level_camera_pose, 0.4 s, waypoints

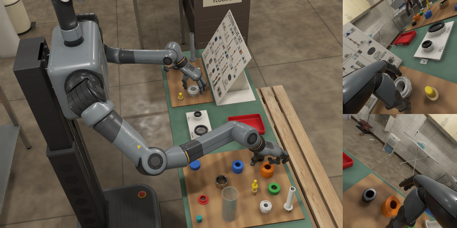R 284 1232 947, 0 100 0, 99 0 13, 96, tips 17 -13 122, 29 106 124, 6 107 124, -13 40 67. L 10 1275 1450, 0 100 0, -92 0 39, 68, tips 17 -7 125, 28 -93 126, 6 -90 125, -13 -40 65. Base. Camera 1310, -5 70 71, 100 8 0
R571808487500600500599500513096t500500500i500500500m500500500r500500500 L502819612500600500408500539068t500500500i500500500m500500500r500500500 B500500500

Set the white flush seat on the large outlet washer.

L502819613500600500408500539072t500503499i499505499r500500501
